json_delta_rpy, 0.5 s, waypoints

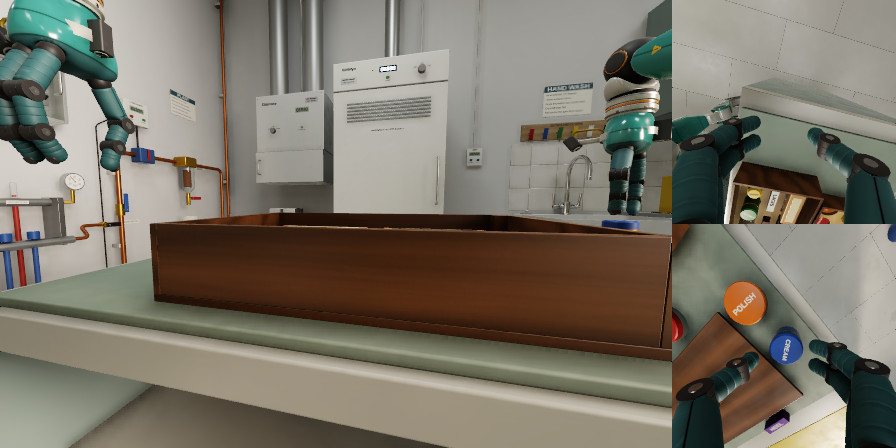R 550 -556 937, -3 4 -100, 48 -87 -5, 54, tips 0 -36 145, 12 35 147, -12 35 147. L 508 226 996, 0 0 -100, 98 -19 0, 51, tips 0 35 146, 12 -33 147, -12 -33 147. Base. Camera 182 -13 943, 99 -14 -9, -14 -99 0

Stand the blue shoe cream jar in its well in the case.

{"right": {"position": {"x": 0.2, "y": -0.6, "z": -25.7}, "thumb": {"thumb_x": 0.0, "thumb_y": 0.2, "thumb_z": 0.0}, "index": {"index_x": 0.0, "index_y": -0.2, "index_z": 0.0}, "middle": {"middle_x": 0.0, "middle_y": -0.2, "middle_z": 0.0}}, "left": {"thumb": {"thumb_x": 0.0, "thumb_y": 0.4, "thumb_z": 0.4}, "index": {"index_x": 0.0, "index_y": -0.4, "index_z": 0.1}, "middle": {"middle_x": 0.0, "middle_y": -0.4, "middle_z": 0.0}}, "base": {"forward": 0.0, "left": 0.1, "turn_left": 0.0}}
